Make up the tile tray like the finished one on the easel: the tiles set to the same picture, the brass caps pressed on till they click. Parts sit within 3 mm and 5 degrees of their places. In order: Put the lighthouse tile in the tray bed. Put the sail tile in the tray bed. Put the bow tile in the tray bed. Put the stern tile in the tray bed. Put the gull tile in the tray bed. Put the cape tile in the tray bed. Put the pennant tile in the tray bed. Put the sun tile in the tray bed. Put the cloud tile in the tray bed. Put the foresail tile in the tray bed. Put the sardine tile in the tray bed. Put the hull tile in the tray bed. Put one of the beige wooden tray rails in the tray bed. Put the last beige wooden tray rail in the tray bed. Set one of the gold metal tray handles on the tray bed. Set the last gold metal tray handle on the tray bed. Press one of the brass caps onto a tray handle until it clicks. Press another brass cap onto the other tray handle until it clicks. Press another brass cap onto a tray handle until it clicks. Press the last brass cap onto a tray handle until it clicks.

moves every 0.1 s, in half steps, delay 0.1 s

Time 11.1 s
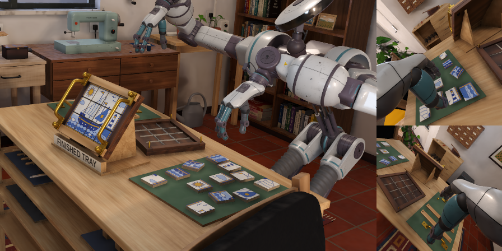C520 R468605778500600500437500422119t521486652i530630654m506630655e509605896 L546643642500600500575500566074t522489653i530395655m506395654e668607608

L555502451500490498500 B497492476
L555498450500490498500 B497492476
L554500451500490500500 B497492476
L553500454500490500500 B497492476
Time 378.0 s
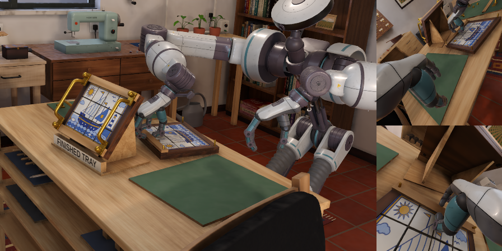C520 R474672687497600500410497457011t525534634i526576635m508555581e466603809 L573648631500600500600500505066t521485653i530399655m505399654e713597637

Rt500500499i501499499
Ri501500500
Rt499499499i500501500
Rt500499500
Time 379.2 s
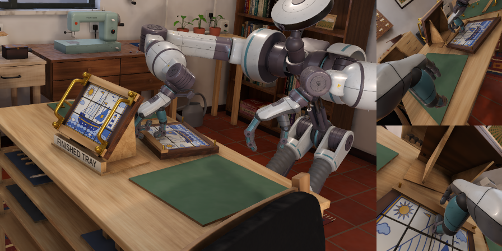C520 R474672687497600500410497457021t524529633i525587635m508554592e466603809 L573648631500600500600500505066t521485653i530399655m505399654e713597637

Rt500501500
Rm500500501
hold
R500496500
R500492500
R499486502
R497482500
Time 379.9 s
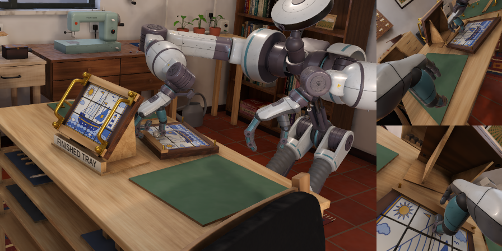C520 R474671687497600500410497457021t524530633i525587635m508555593e466602809 L573648631500600500600500505066t521485653i530399655m505399654e713597637

R499474502
R501468506
R505464518
R508466530e500492527
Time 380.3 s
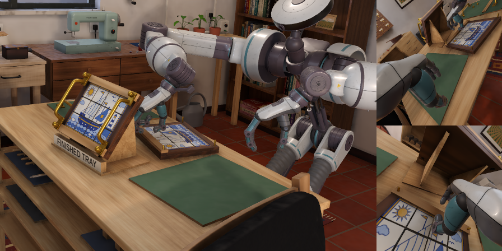C520 R474666688497600500410497457021t524530633i525587635m508555593e466600810 L573648631500600500600500505066t521485653i530399655m505399654e713597637

R509470536
R510476534
R507486522
hold
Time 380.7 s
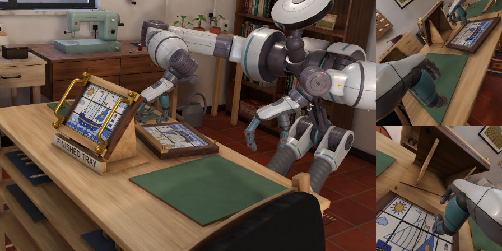C520 R476659696496600500410497457021t524530633i525587635m508555593e466597818 L573648631500600500600500505066t521485653i530399655m505399654e713597637

hold
R498502499
hold
hold
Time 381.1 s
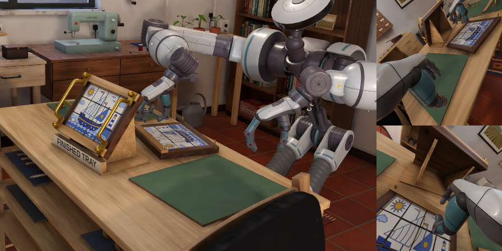C520 R476659696497600500410497457021t524530633i525587635m508555593e466597818 L573649630500600500600500505066t521485653i530399655m505399654e713597637

R498492503t500496500i499504500
R494486508t500493502i499507502
R488490516t497491507i497509507
R483496525t496490513i497510512
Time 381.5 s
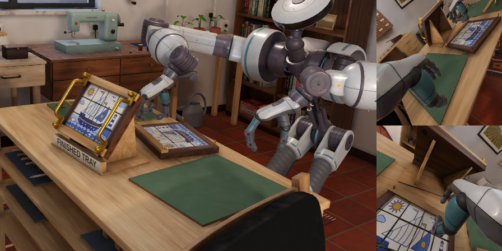C520 R475657697496600500410497457029t524525635i524592637m508555593e466597819 L573648631500600500600500505066t521485653i530399655m505399654e713597637

R476500537t498491514i498510515
R473498545501498498500t500491511i499505510e502512556
R466500555501496498500t503491506i500507505
R461500563500496500500t503488503i500510502
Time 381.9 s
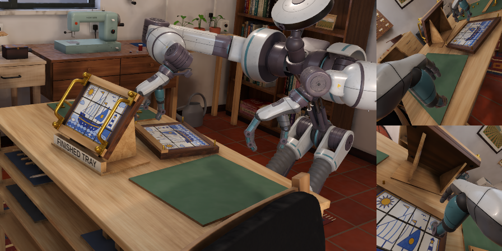C520 R469657707497600501411498455049t522510652i521605654m508555593e467598831 L573649631500600500600500505066t521485653i530399655m505399654e713597637

R457498572498496499500t501488501i500513501
R453498577500496497500t500488500i500512500
R450500582501496498500t498489500i500507501e522520594
R450500582500496500500t498490499i500508499e526524594
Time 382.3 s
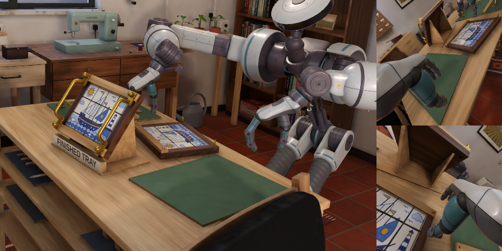C520 R461657721498600500412498453070t523497653i521620655m508555593e470600846 L573648631500600500600500505066t521485653i530399655m505399654e713597637

R451500583500496500500t498492499i500508498
R454496583500494500500
R455498585500494497500
R453498584500496497500
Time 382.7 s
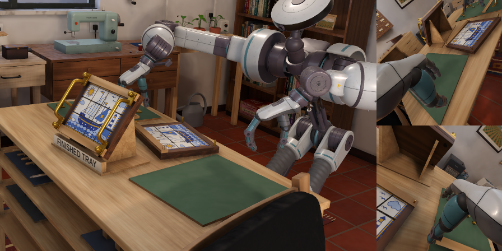C520 R450657738498600500414498449085t521487652i521629653m508555593e476604866 L573648631500600500600500505066t521485653i530399655m505399654e713598637

R451498583500496500500
R450500582500496500500
R450502582501496498500
R454502580501496498500
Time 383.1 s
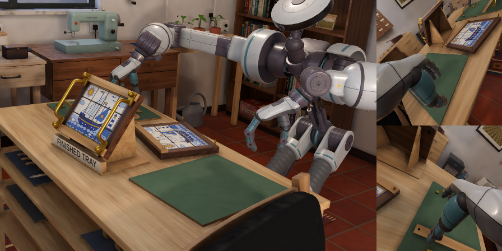C520 R439656759499600500416499446085t521487652i521629653m508555593e487609886 L573648631500600500600500505066t521485653i530399655m505399654e713598637

R459502569500496500500
R464500558
R470500550500498500500e524504529
R474502543
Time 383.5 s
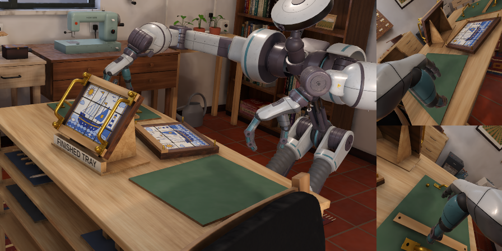C520 R431657772499600500417499444085t521487652i521629653m508555593e494612895 L573648631500600500600500505066t521485653i530399655m505399654e713597637

R479502534
R484506526501500498500
R491508513
R497512505
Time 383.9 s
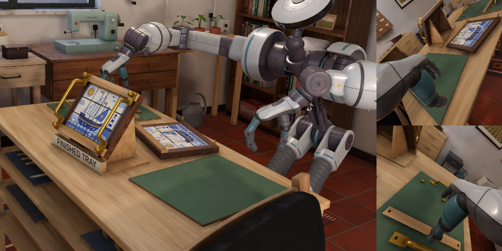C520 R427657777500600500417500444085t521487652i521629653m508555593e496613897 L573648631500600500600500505066t521485653i530399655m505399654e713597637

R499510502
R500508500
hold
hold
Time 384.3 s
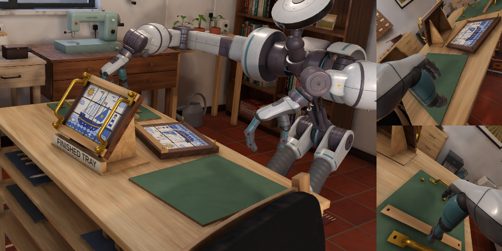C520 R427659778500600500417500444085t521487652i521629653m508555593e497613897 L573648631500600500600500505066t521485653i530399655m505399654e713597637

hold
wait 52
R500506500
R502512501
R502518501
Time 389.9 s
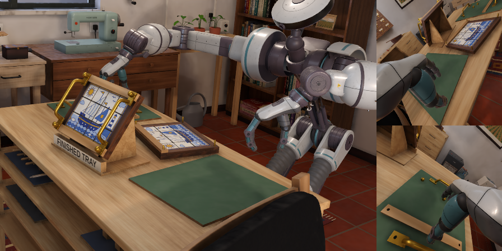C520 R427660778500600500417500444085t521487652i521629653m508555593e497613897 L573648631500600500600500505066t521485653i530399655m505399654e713597637

R500522500
R501526498
R501528498
R500528500
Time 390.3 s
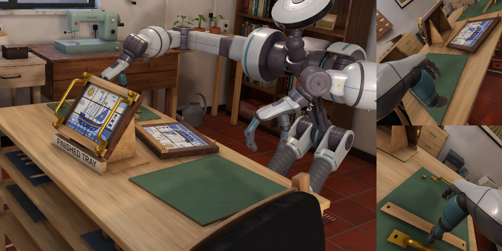C520 R427666778500600500417500444085t521487652i521629653m508555593e497614898 L573648631500600500600500505066t521485653i530399655m505399654e713597637

R500526500
R500522500
R499518502
R497514500
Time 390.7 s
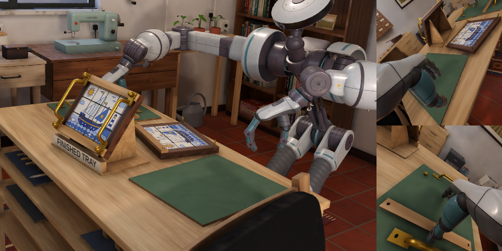C520 R427670778500600500417500444085t521487652i521629653m508555593e497614898 L573648631500600500600500505066t521485653i530399655m505399654e713597637

R497510498
R493504495
R490502493
R486500492
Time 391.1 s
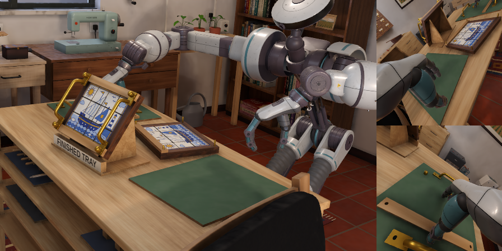C520 R426672777500600500417500444085t521486652i521629653m508555593e496614897 L573648631500600500600500505066t521485653i530399655m505399654e713597637

R484500491
R484500488t501500500
R482500487
R484500488
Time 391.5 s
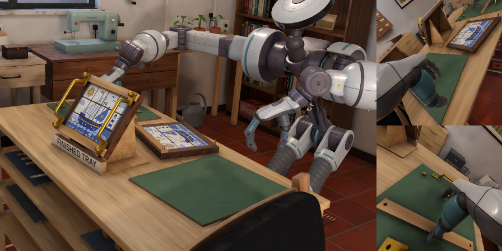C520 R422672775500600500417500444085t521486652i521629653m508555593e493612894 L573648631500600500600500505066t521485653i530399655m505399654e713597637

R487498491
R489498492
R492498494
R493500495
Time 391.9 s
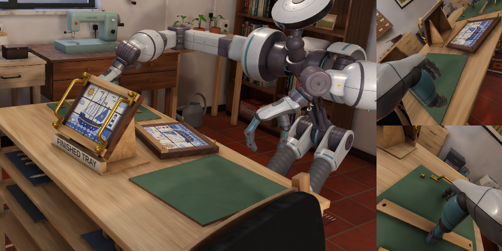C520 R420672773500600500417500444086t522486652i521629653m508555593e492612892 L573648631500600500600500505066t521485653i530399655m505399654e713597637

hold
R498502499
hold
hold
Rt500501500
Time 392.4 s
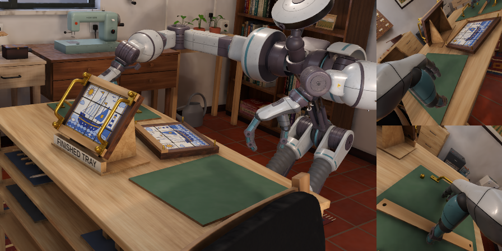C520 R419672772500600500417500444085t522486652i521629653m508555593e491611891 L573648631500600500600500505066t521485653i530399655m505399654e713597637

R500500500
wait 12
R500496503500496500500t500504502i500495502
R502492504500494500500t500510502i500489502
R505488506t500513501i500487501
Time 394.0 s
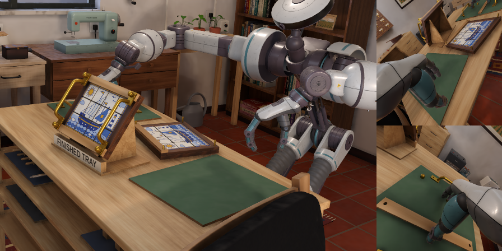C520 R420671773500600500419500442078t522490653i521623654m508555593e492612892 L573648631500600500600500505066t521485653i530399655m505399654e713597637

R507488507t500511501i500488500
R511490508t499496500i500490500
R516492509i500490500
R518496510i500490495
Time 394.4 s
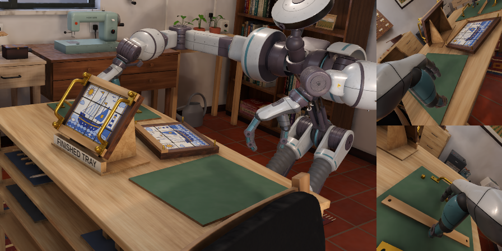C520 R422669774500600500419500442067t521495654i521609655m508555593e493612893 L573648631500600500600500505066t521485653i530399655m505399654e713597637

R518500513i501490489
R518502513t500499500i502491485
R516500512i503492486
R515500510t500499500i502492492
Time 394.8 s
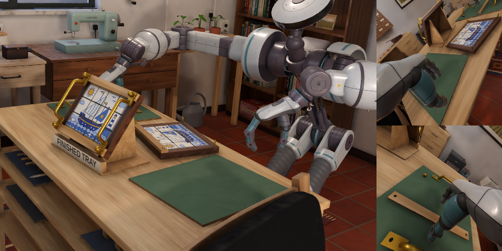C520 R426669777500600500419500442063t521491653i524593638m508555593e496614897 L573648631500600500600500505066t521485653i530399655m505399654e713597637

R513502509t501503501i500500502
R510504510t501500500i500501499
R509504509t500503500i500499498
R507506505t500506499
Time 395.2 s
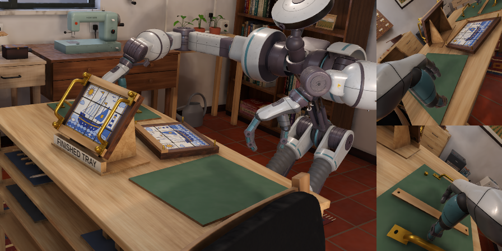C520 R428669779500600500419500442060t522493654i525591636m508555593e498615899 L573648631500600500600500505066t521485653i530399655m505399654e713597637

R505510503t500509500i501497500
R503512502t500510500
R500512503t499510500i500498500
R500514500t500509500
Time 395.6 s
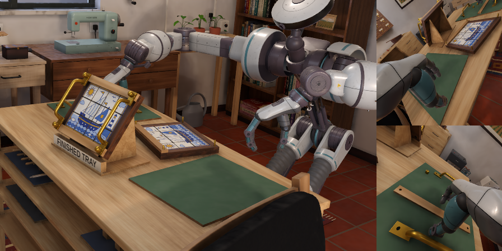C520 R429672780500600500419500442046t521505654i525588635m508555593e499615900 L573648631500600500600500505066t521485653i530399655m505399654e713597637

R500516500t500508499
R500520500t501510494
R497524500t503514487
R496526499t505518482
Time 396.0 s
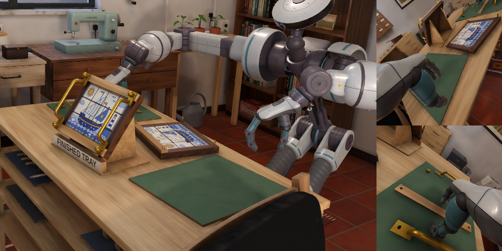C520 R429673780501600501419501442042t520509647i525587635m508555593e498615899 L573648631500600500600500505066t521485653i530399655m505399654e713597637

R496524499t504519486
R500514500t500504500i500499500
R502504501t499499505i500497499m500500498
R502504501t500499504m500499496
